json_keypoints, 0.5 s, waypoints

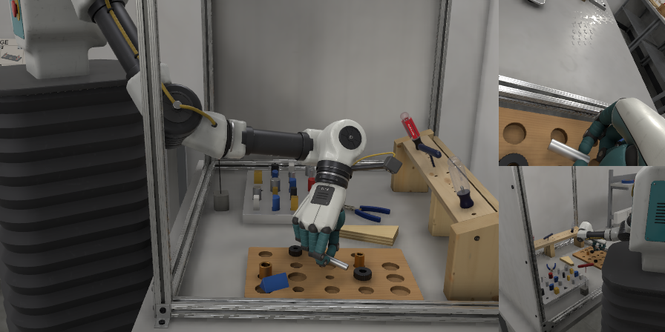R 277 -596 828, 0 -4 -100, -85 -52 2, 1, tips 18 34 106, 19 55 108, 6 45 65, -10 42 58, -21 41 52. Base. Camera -284 -1327 1315, 46 83 -32, 87 -49 -1
{"arm": {"points": [276.9, -591.7, 947.5, 285.7, -590.8, 827.4, 267.6, -601.9, 827.9], "thumb": [17.7, 33.8, 105.9], "index": [18.6, 55.5, 107.9], "middle": [6.4, 44.6, 64.8], "ring": [-9.6, 41.6, 57.6], "little": [-21.5, 40.6, 52.3]}, "base": [0.0, 0.0, 0.000]}

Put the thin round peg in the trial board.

{"arm": {"points": [277.3, -603.8, 955.0, 274.7, -588.8, 835.5, 260.7, -603.1, 835.7], "thumb": [17.7, 35.2, 104.6], "index": [18.9, 52.5, 105.7], "middle": [6.3, 44.2, 65.0], "ring": [-9.7, 41.7, 57.4], "little": [-20.9, 39.9, 53.2]}}
